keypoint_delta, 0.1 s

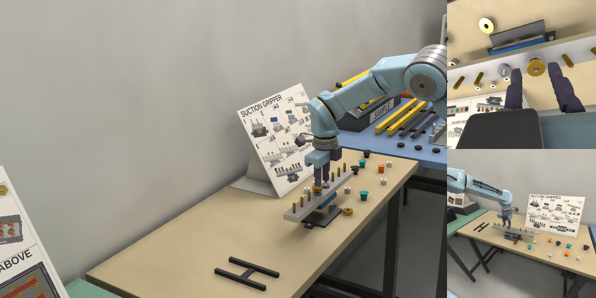R 253 585 1350, 1 100 0, -62 0 -79, 34. Base. Camera 715, -2 34 94, 100 5 0

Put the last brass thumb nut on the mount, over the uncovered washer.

R505504501489500512518500487 B500500500
